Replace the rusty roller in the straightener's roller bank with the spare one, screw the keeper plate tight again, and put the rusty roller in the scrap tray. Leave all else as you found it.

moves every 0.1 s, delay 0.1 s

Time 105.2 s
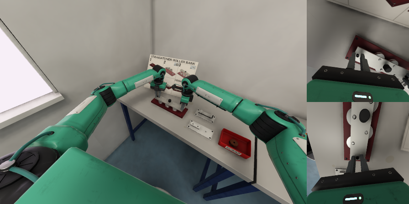C543 R553634376500600500517500598016e603575297 L510634408500600500599500485016e436587351

R500499499500441500500 L500498499500442499500
R500499498500442500500 L500499498500442499500
R500499498501442500500 L500499498500441500500
R501498499501441500500 L501498499500441500500
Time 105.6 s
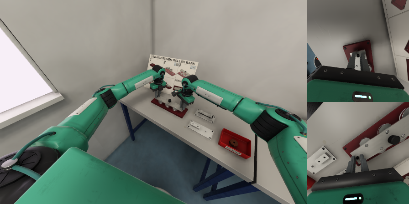C543 R553634376500600500436500577016e603573297 L510634408500600500575500566016e437590350

R501499499500441500500 L501499499501442500500e510511497
R501499499500444500500 L501499499501444500500
R500499498500452500500 L501499498500452500500
R500498498500464500500 L500498498500464500500
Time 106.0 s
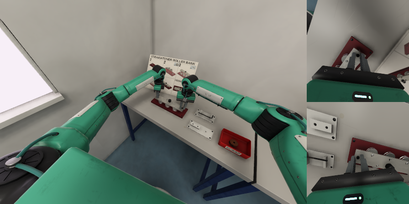C543 R553634376500600500400500506016e603572297 L510634408500600500504500600016e439594348

R500499498500480500500 L500498498500480500500
hold
hold
hold
